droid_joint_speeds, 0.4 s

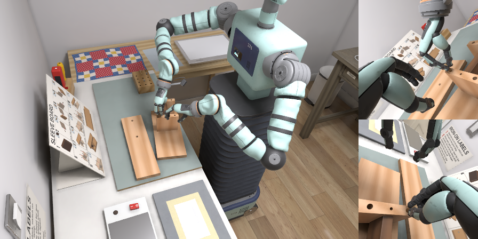R joints 65 41 -74 108 65 -65 61, 438 -10 1003, 0 0 -100, 71 70 0, 0, tips 13 34 104, 20 43 106, 6 43 104. L joints 22 40 -36 131 42 -74 58, 408 81 1042, 26 -25 -93, -83 44 -35, 36, tips 13 -15 105, 18 -64 106, 4 -64 105. Torso joints 370. Base. Camera 721 860 1867, -28 -65 -70, -93 35 5

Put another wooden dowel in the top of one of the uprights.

[0.00, 0.00, 0.00, 0.00, 0.00, 0.00, 0.00, 0.77, -0.001, -0.034, 0.006, 0.005, 0.032, 0.003, 0.000, 0.032, 0.004, 0.00, 0.00, 0.00, 0.00, 0.00, 0.00, 0.00, 0.55, 0.000, 0.000, 0.000, 0.000, 0.000, 0.000, 0.000, 0.000, 0.000, 0.000, 0.000, 0.000, 0.000]
